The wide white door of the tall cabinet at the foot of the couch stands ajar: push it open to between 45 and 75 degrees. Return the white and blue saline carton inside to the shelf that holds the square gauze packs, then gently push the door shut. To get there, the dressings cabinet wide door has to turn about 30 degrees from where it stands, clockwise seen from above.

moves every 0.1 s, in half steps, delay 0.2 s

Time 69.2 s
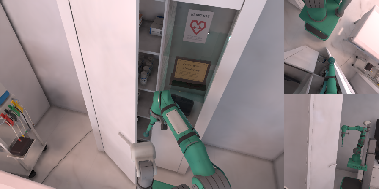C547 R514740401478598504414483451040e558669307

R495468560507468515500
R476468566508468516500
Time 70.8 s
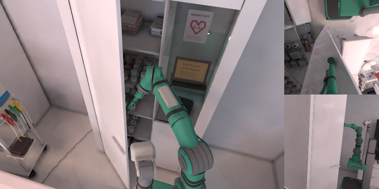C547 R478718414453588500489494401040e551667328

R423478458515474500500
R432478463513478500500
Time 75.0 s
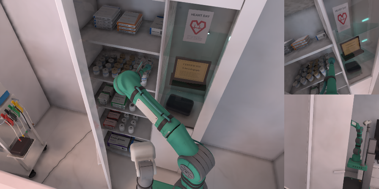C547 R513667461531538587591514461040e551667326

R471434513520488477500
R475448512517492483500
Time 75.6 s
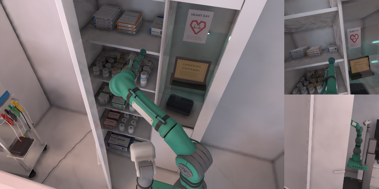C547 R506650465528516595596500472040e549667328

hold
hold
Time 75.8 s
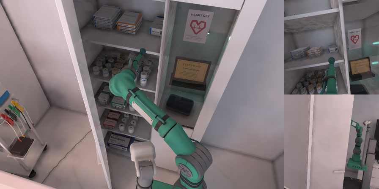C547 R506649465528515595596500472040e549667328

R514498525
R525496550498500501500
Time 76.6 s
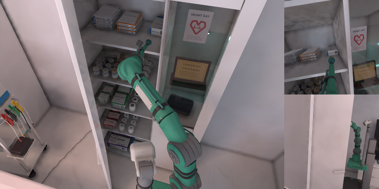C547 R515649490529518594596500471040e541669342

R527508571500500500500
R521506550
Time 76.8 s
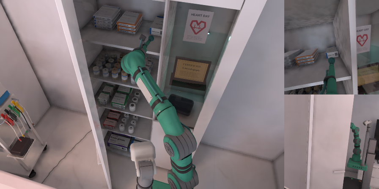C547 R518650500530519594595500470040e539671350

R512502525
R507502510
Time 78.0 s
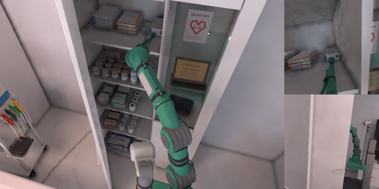C547 R521651507529519594595500470040e538673355

R508504523501500502460
R517510547
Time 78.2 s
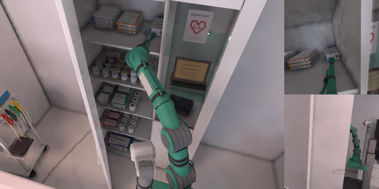C547 R521651507529519594595500470040e538673355

R522516562
R523512560
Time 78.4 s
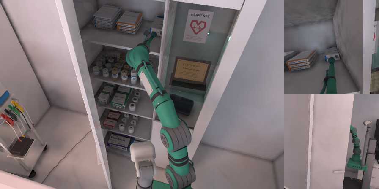C547 R523653512529519594595501470040e537675359

R518510549
R511504533
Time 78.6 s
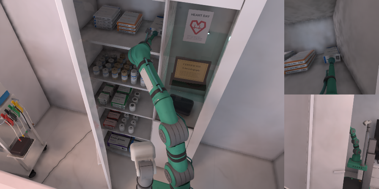C547 R525654519529519594595501470040e536677365

R507500521
R508498516
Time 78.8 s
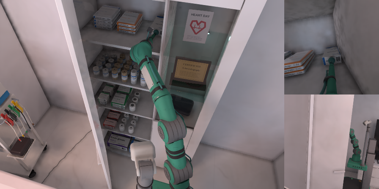C547 R526655523529519594595501470040e536679369

hold
R503498503
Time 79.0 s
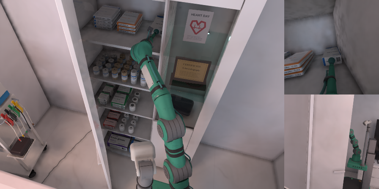C547 R527655525529519594595501470000e535680371

hold
hold
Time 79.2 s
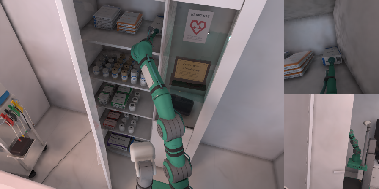C547 R526655525529518594595500470000e535681371

hold
hold
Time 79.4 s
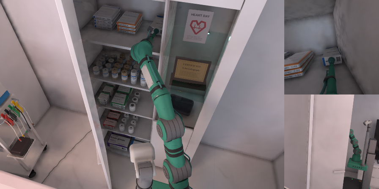C547 R527655525529518594595501470000e535681372

hold
R505500506
hold
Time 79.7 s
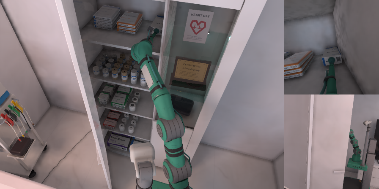C547 R527655525529518594595500470000e535681372

hold
hold
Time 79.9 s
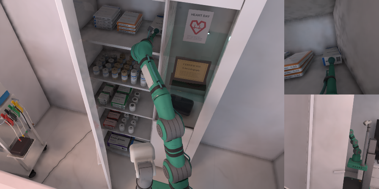C547 R527655526529518594595500470000e535681372

R497492488500500500500
R493484475
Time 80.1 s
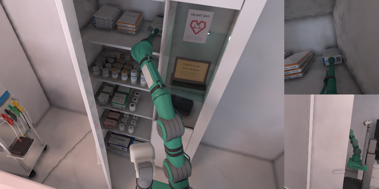C547 R527655526529518594595500470000e535681372

R489474461502500499500
R488472455
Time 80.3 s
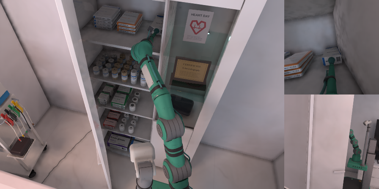C547 R526655524530518594595500470000e535680370

R483476444502500499500
R478482433504500498500
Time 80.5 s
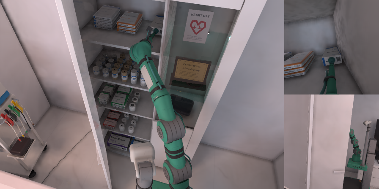C547 R525652519530517594595500470000e536678366

R474488420504500500500
R469494411503498501500
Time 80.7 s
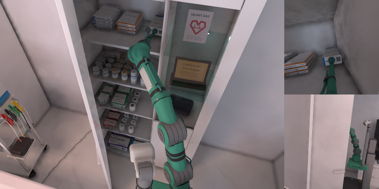C547 R522650513530516594595500470000e537675359

R468494407502498499500
R468494407502500499500
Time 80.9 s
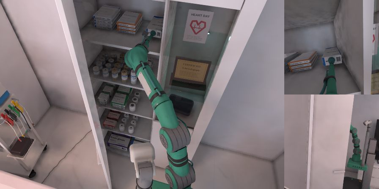C547 R519649503530514594595501470000e539671350

R465496410502500499500
R467496414504500498500
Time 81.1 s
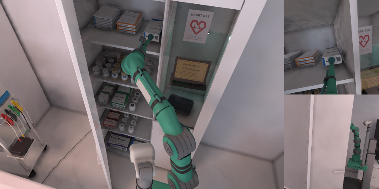C547 R515648493529513595596500470000e541669342

R473494427
R480492443502500499500
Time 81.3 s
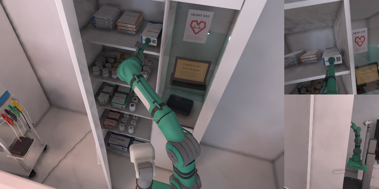C547 R511648482529511595596500470000e544668336

R490494469
R498496490
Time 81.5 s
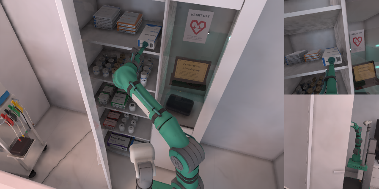C547 R508647474529510595596500470000e546668332

R503498501
hold
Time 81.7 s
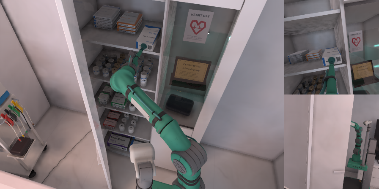C547 R506647472530510595595500470000e546668332

hold
R492504468514500496500
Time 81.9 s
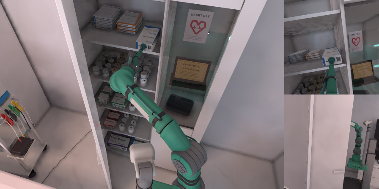C547 R506647472530510595595500470000e546668332

R479514435525500493500
R472526416529498491500
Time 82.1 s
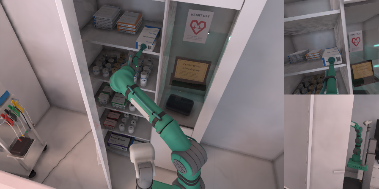C547 R506648469530506595595500470000e547668330

R474540415527498492500
R473556418525498493500
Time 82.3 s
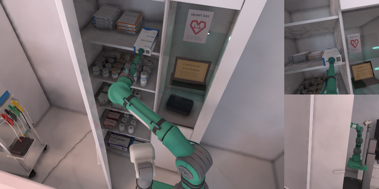C547 R502650460529494595596500471000e552668325

R474570426522498494500
R478584439514500496500
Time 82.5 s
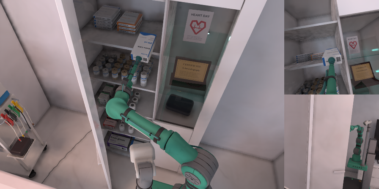C547 R499656450528484595596500472000e555668322

R484592452508500498500
R488600466502500499500
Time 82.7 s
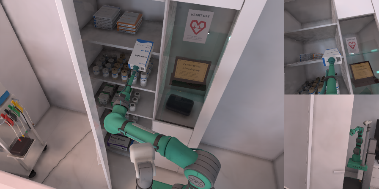C547 R496665443527478594596500473000e556669322

R494604477496500502500
R497606488490502502500
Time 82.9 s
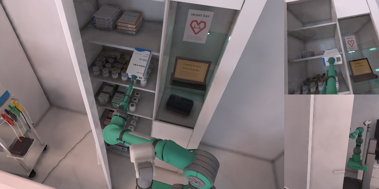C547 R494676438526476594596500473000e555670323

R498608496486502504500e474500514
R502610499486500504500e471500513
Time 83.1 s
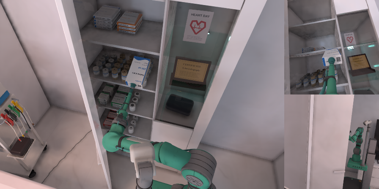C547 R494688437527479594596500473000e552670324

R504608498486500504500e473502513
R506608499486500504500e473506513
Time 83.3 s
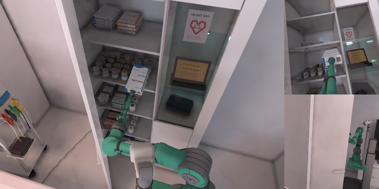C547 R493700437527485595596500473000e549670326

R507606501486500504500e471508513
R507606501486500504500e467510515
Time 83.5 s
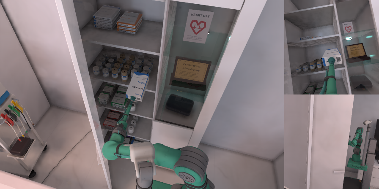C547 R494712436527490596596500473000e546671327

R504604500486500504500e464510517
R509606509486500504500e459514521
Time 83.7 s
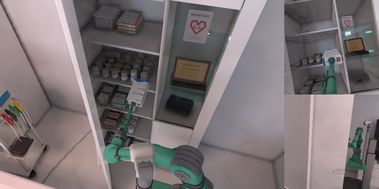C547 R494724436527495596596500473000e542672329

R511604519488500503500e457516527
R513594523490500502500e458518528
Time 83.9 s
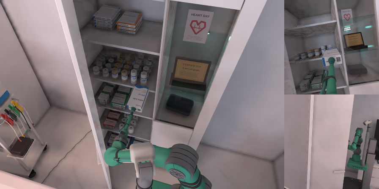C547 R495736437527500596596500473000e538673331

R509576520493500503500e462516527
R508544512
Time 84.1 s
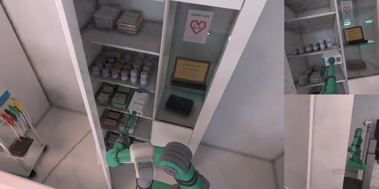C547 R496746439527504596596500473000e533675335

R504514505
hold
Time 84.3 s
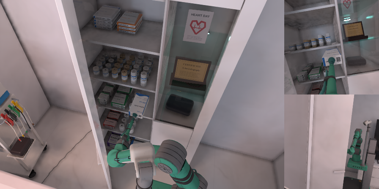C547 R496752441527506596596500472000e530677337

hold
hold
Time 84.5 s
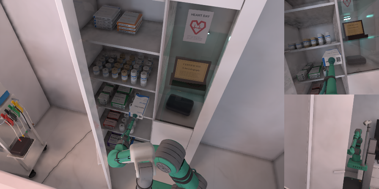C547 R496753441527507596596500473000e530677337

hold
R500496500
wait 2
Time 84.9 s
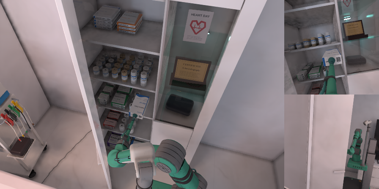C547 R496752441527507596596500473000e530677337

hold
R512530521500500500500
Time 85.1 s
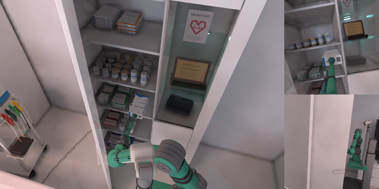C547 R496752441527507596596500472000e530677337

R522560543498500501500
R525576559
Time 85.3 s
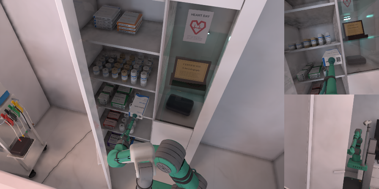C547 R497755442527507596596501473000e529677338

R524576566
R527576571
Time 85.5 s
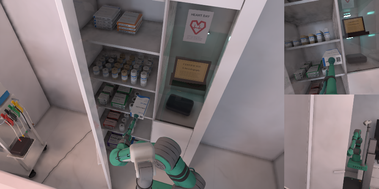C547 R499763448528508596596501472000e524681344

R528572575500500500500
R528570580
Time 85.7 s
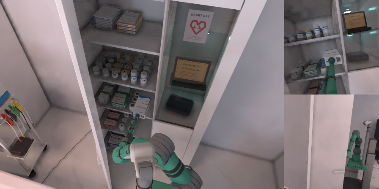C547 R502772456528508596596500472000e520686351

R526566585
R524564586
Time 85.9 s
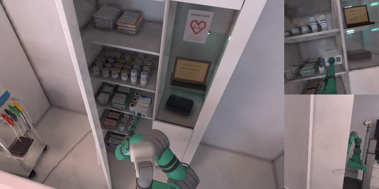C547 R505779465528508596596500472000e516691359

R525562583
R527562578
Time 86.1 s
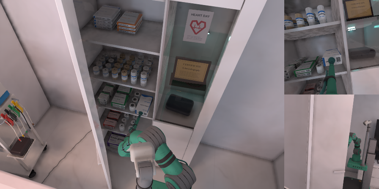C547 R507787474528508596596500472000e515697367

R528558569
R522550552
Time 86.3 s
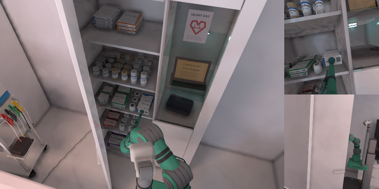C547 R510794482528508596596500472000e514703375

R513542533
R507532521
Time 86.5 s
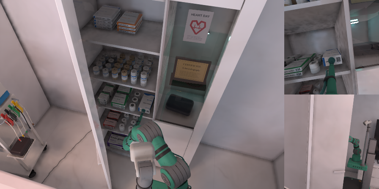C547 R512800488528508596596500472000e514709381

R505524515
R504514509
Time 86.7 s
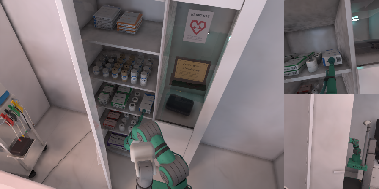C547 R513804491528508596596500472000e514712384

hold
hold
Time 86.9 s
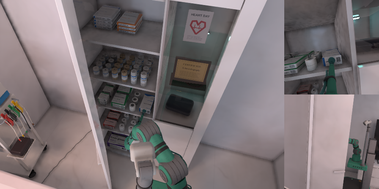C547 R513805492528507596596500472000e513714385

R503502501498500501530
R501502502
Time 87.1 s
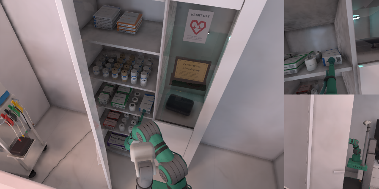C547 R513805492528507596596500472000e513714385

hold
hold
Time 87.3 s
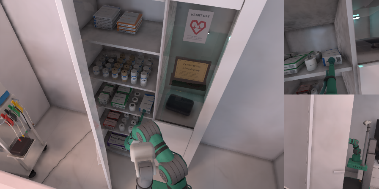C547 R513805492528508596596500472000e513714385

hold
hold
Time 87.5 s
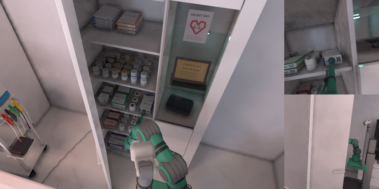C547 R513806492528508596596500472040e513714385

hold
R501496497
R499496494
R495494480
